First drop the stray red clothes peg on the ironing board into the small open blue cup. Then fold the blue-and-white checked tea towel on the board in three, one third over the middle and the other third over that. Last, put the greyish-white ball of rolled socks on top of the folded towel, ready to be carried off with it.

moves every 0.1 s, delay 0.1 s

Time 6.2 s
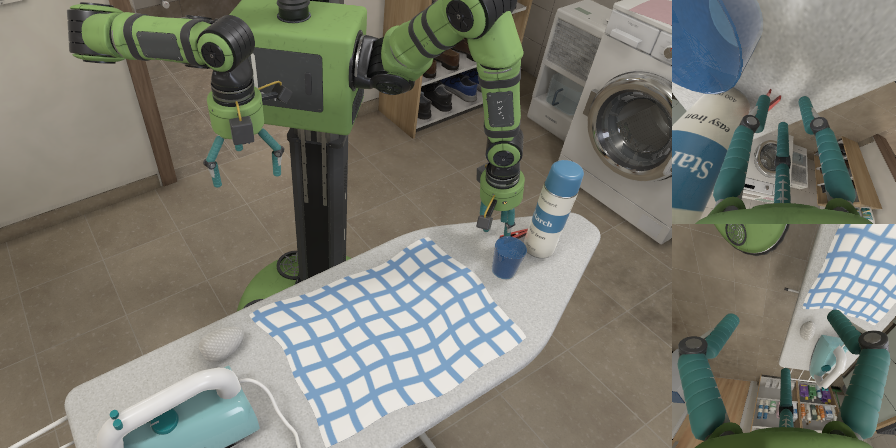C545 R457654433500600500597500476102e398610467 L584714457519598508402518511039e549592455

L510500499512521492500
L510500499512521492500
L510501499512521492500
L510501499512522492497
L510501499511521493500
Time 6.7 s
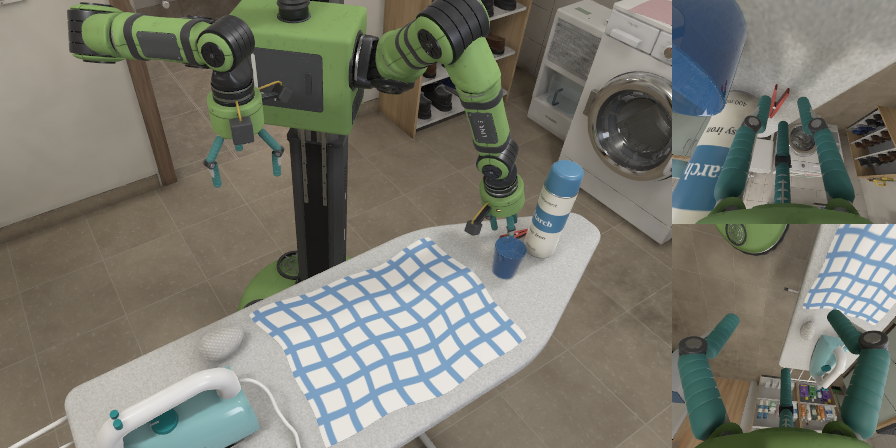C545 R457654433500600500597500476102e398610467 L588714457532593516411524540036e538598446

L509500498510519493500
L507500499508514495500
L505500499
hold
hold
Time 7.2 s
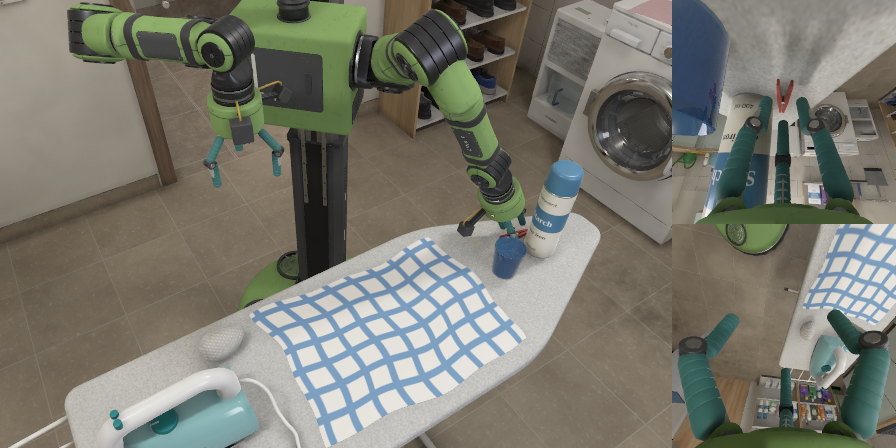C545 R457654433500600500597500476102e398610467 L591714456544588519425524562033e531604441

hold
hold
L501502500
L501504501
L502507501
L502508502
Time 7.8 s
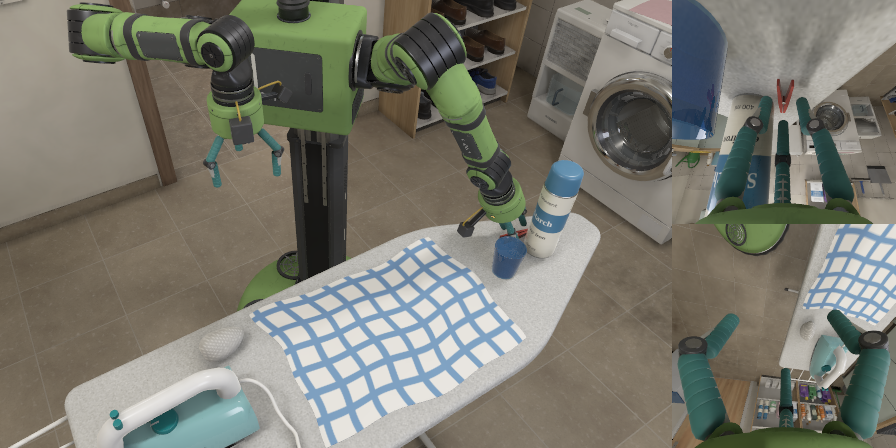C545 R457654433500600500597500476102e398610467 L591715457544588519426524562033e531604440

L502508501
L501508501
L501508500
L500508501
L500508500
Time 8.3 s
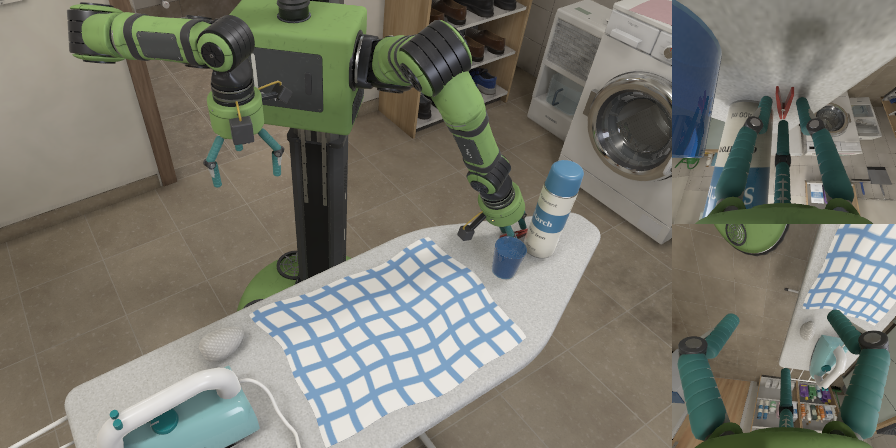C545 R457654433500600500597500476102e398610467 L592718457544588519426524562033e533607439

L500508500
L500500500
hold
hold
hold
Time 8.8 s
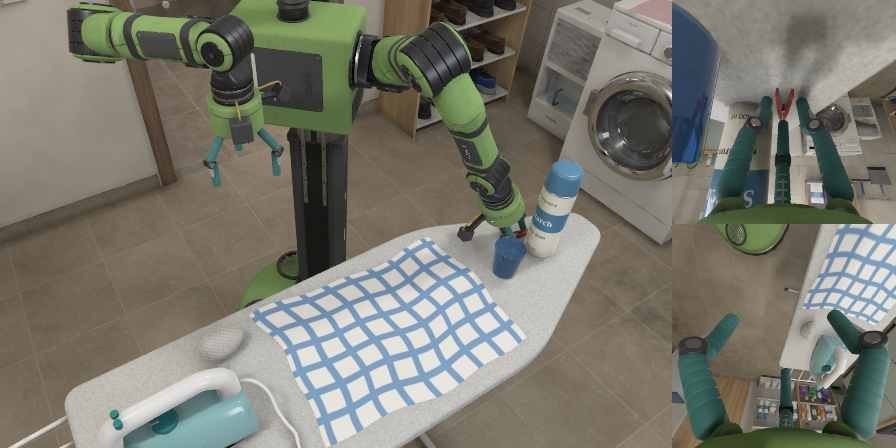C545 R457654433500600500597500476102e397610467 L592718457544588519426524563033e533607439

hold
hold
L500500500500500500491
hold
hold
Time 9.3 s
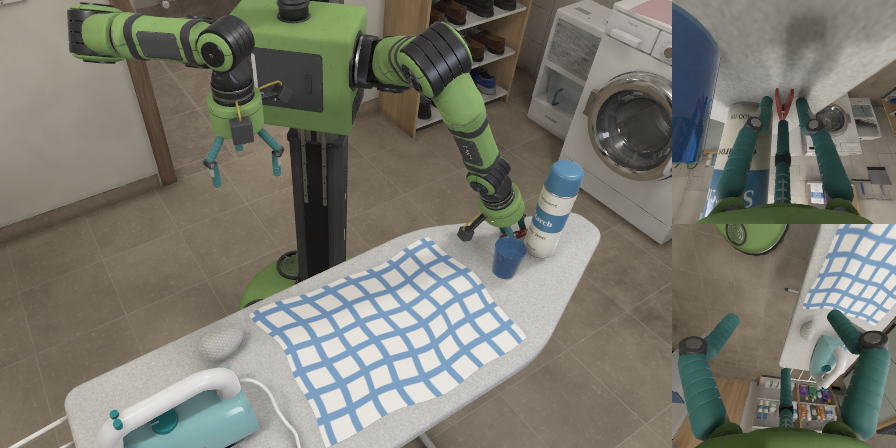C545 R457654433500600500597500476102e398610467 L592718457544588519426524562027e533607439

hold
L500500500500500500487
hold
hold
hold
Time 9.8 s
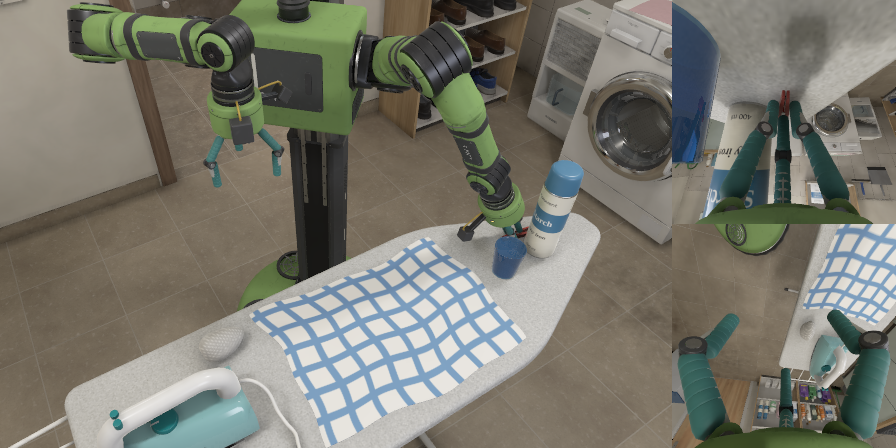C545 R457654433500600500597500476102e398610467 L592718457544588519426524563015e533607439

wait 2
L498488503500500500492
L495476505
L490463505498498501500
L487458504496494502500
L487463502492489503504
